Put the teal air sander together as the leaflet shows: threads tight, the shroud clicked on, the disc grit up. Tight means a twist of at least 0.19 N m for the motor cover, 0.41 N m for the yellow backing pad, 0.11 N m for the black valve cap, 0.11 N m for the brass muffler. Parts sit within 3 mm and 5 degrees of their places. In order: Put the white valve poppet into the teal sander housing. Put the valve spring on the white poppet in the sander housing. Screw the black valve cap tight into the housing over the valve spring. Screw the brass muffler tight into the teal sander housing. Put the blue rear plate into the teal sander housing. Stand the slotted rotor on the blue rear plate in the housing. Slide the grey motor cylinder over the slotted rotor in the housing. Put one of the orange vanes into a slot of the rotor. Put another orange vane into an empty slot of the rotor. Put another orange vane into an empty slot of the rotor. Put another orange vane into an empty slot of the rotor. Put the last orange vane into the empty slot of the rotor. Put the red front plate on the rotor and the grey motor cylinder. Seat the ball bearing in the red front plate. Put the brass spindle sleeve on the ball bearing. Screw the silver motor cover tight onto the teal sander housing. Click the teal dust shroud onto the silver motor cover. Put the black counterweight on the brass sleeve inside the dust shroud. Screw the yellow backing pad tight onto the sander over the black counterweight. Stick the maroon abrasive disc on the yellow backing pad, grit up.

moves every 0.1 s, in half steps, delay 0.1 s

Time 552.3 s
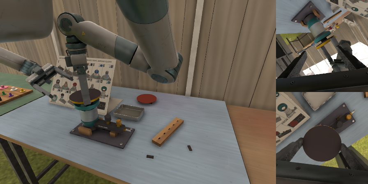C525 R445565384500600500538500408128e522530368 L415560398582519447556459572103e297494412

hold
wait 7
R501498498500492500500
R501498498500470500500
R501500498500444500500
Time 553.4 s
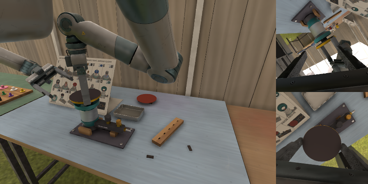C525 R445565384500600500539500408128e522530368 L415560398582519447556459572103e297494412

R501500498500426500500
R501498498502416501500
R499498497500414500500
R500498496500412500500
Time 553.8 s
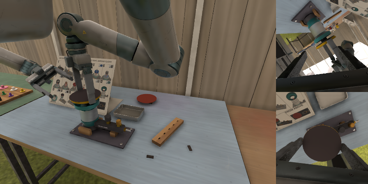C525 R445566384500600500566500425128e524526372 L415560398582519447556459572103e297494412

R501498496499412502500
R501498496499412502500
R503498497499412502500
R501498496500412500500
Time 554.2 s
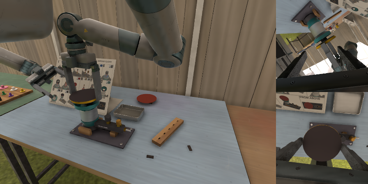C525 R445565384500600500593500463128e527519377 L415560398582519447556459572103e297494412

R501498498500412500500
R499498497500414500500
R501498498500414500500
R501498496499412502500
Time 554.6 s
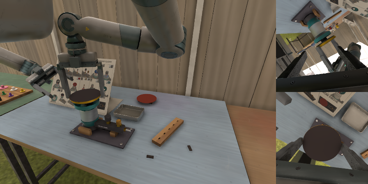C525 R445565384500600500600500508128e529512382 L415560398582519447556459572103e297494412

R501498496499412502500
R501498496499412502500
R501498498500412500500
R501500498500412500500
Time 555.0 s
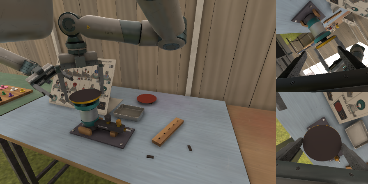C525 R445565384499600500585501552128e530505386 L415560398582519447556459572103e297494412

R501498498500412500500
R501498496500412500500
R501498496500414500500
R503498497500414500500
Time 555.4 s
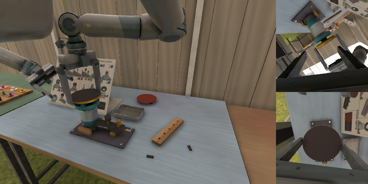C525 R445565384500600500553501585128e530499389 L415560398582519447556459572103e297494412

R501498496500412500500
R503498499500412500500
R501498498499412502500
R501498498499412502500
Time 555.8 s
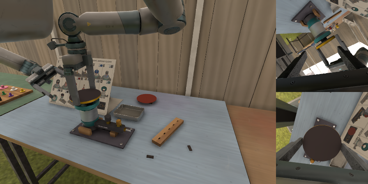C525 R445565384500600500509500600128e529492393 L415560398582519447556459572103e297494412

R501500496500420500500
R501498496500444500500
hold
hold
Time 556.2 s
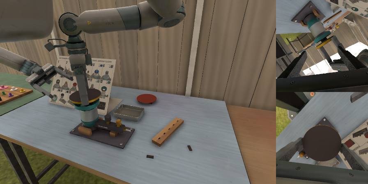C525 R445565384500600499467501594128e528486395 L415560398582519447556459572103e297494412

R501498498500496500500
hold
hold
R500500496
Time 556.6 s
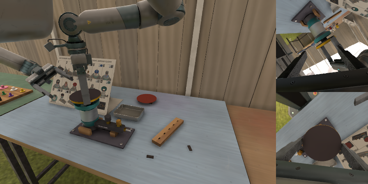C525 R445565384500600499462501592128e528486396 L415560398582519447556459572103e297494412

hold
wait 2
R501498498500500500496
hold
R501498498500500500496
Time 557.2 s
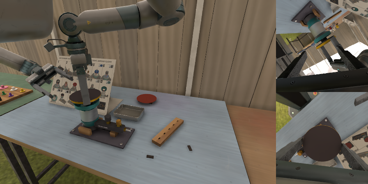C525 R445565384500600499462501592125e528486396 L415560398582519447556459572103e297494412

hold
R501498496500500500496
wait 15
R501498498500510500500
R501498498500540500500
R501498498500572500500
R501498498500596500500
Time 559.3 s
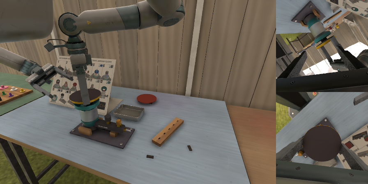C525 R445565384500600499466501594124e528487396 L415560398582519447556459572103e297494412

R501498498500608500500
R501498498500612500500
R501498498500612500500
R501498498500612500500
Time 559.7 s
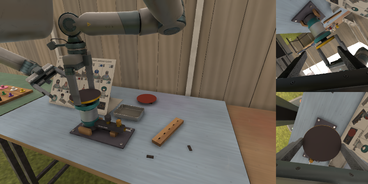C525 R445566384500600499518501598124e529494392 L415560398582519447556459572103e297494412

R501498498500614500500
R501498498502614501500
R501498498502614501500
R501498498502614501500
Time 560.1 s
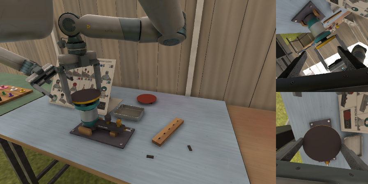C525 R445566384500600499570501571124e530504387 L415560398582519447556459572103e297494412

R503498499500614500500
R503498499500614500500
R503498499500612500500
R503498499500612500500
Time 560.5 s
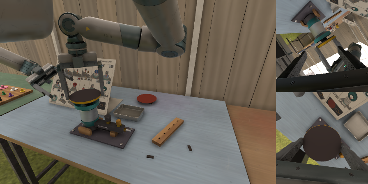C525 R445566384499600500598501519124e529513381 L415560398582519447556459572103e297494412

R503498499500614500500
R503498497500614500500
R503498497501614498500
R503498497501614498500
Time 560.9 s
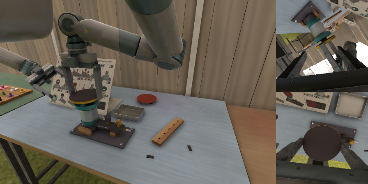C525 R445566384499600500592501460124e526522374 L415560398582519447556459572103e297494412

R501498496501614498500
R501498496501604498500
R501498496500574500500
hold
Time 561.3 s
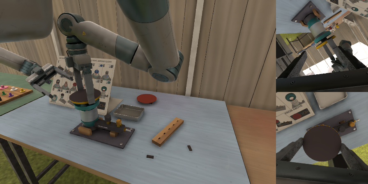C525 R445566384500600501554501416124e523530368 L415560398582519447556459572103e297494412

hold
hold
hold
hold
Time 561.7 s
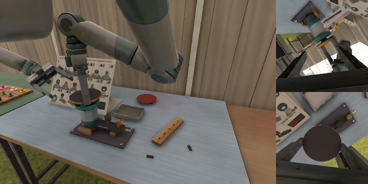C525 R445566384500600501538501408124e522531367 L415560398582519447556459572103e297494412

R501498496500500500514
hold
hold
hold
hold
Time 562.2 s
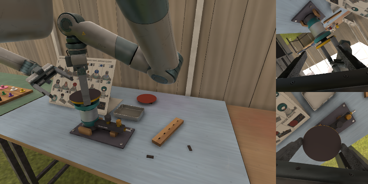C525 R445566384500600500538501408128e522531367 L415560398582519447556459572103e297494412

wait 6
R501498498500492500500
R501498498500470500500
R501500498500444500500
R501500498500426500500
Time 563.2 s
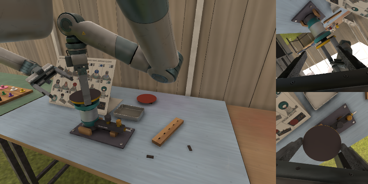C525 R445565384500600500545500411128e522530368 L415560398582519447556459572103e297494412

R501498498502416501500
R499498497500414500500
R501498496500412500500
R501498496500412500500
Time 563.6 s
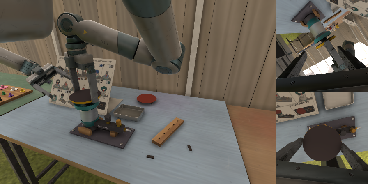C525 R445566384500600501578501438128e525524373 L415560398582519447556459572103e297494412

R501498496499412502500
R501498496499412502500
R501498496499412502500
R501498496500412500500
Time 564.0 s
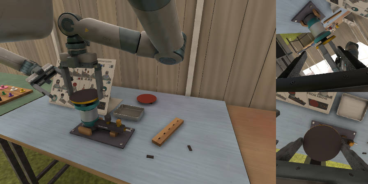C525 R445566384499600500598501480128e528517378 L415560398582519447556459572103e297494412

R501498498500414500500
R501498498500414500500
R501498498500412500500
R501498498499412502500
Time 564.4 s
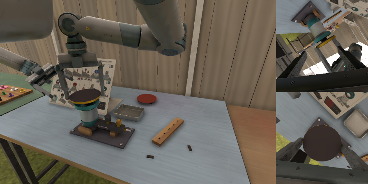C525 R445566384500600500597500525128e529510382 L415560398582519447556459572103e297494412

R503498497499412502500
R501498496499412502500
R501500496500412500500
R501498498500412500500
